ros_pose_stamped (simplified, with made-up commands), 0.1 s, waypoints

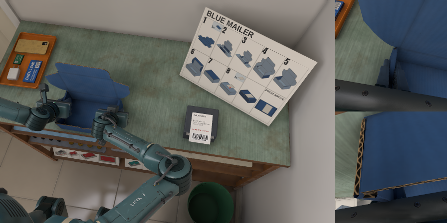R 535 -145 23, 63 2 -78, -4 100 -1, 9. L 529 65 45, 68 4 -73, 3 -100 -3, 10. Base. Camera 156 -402 984, 40 7 -92, 19 -98 1
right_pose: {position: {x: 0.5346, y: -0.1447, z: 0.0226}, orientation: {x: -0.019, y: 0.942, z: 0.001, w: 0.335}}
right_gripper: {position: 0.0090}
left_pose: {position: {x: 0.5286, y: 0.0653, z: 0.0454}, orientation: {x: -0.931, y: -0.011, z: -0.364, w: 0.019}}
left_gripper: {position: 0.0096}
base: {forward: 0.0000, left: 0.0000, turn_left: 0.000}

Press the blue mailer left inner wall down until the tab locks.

right_pose: {position: {x: 0.5342, y: -0.1454, z: 0.0184}, orientation: {x: -0.025, y: 0.939, z: -0.005, w: 0.343}}
right_gripper: {position: 0.0000}
left_pose: {position: {x: 0.5289, y: 0.0642, z: 0.0338}, orientation: {x: -0.932, y: -0.011, z: -0.361, w: 0.025}}
left_gripper: {position: 0.0071}
base: {forward: -0.0005, left: 0.0002, turn_left: 0.000}
